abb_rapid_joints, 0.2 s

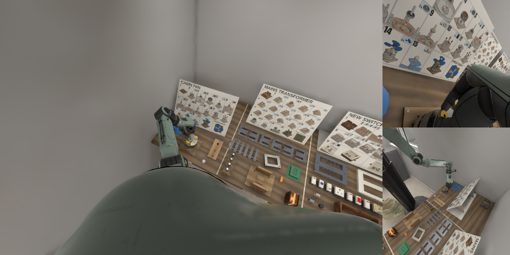R joints 3 27 56 -41 -90 76, 609 -163 106, -26 -7 -96, 15 -99 3, 7, tips 22 38 149, 21 72 150, 8 54 76, -13 52 68. Torso joints 834. Base. Head -17 57. Camera 97 -20 1001, 52 -16 -84, -30 -95 0
MoveAbsJ [2.8,27.0,56.4,-41.1,-90.1,76.0], vmax, fine, tool0;
g_MoveTo 6.6;
Set_thumb [21.6,37.6,148.6];
Set_index [21.5,72.3,150.0];
Set_middle [8.4,54.3,75.9];
Set_ring [-13.4,52.1,67.7];
Set_torso [834.2];
Set_base [0.0,0.0,0.0];
Set_head [-17.3,57.3];

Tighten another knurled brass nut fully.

MoveAbsJ [2.9,26.6,56.9,-41.2,-90.2,75.8], vmax, fine, tool0;
g_MoveTo 6.9;
Set_thumb [18.2,36.7,148.0];
Set_index [21.5,71.5,148.6];
Set_ring [-13.4,51.3,67.6];
Set_base [-0.2,0.0,0.0];
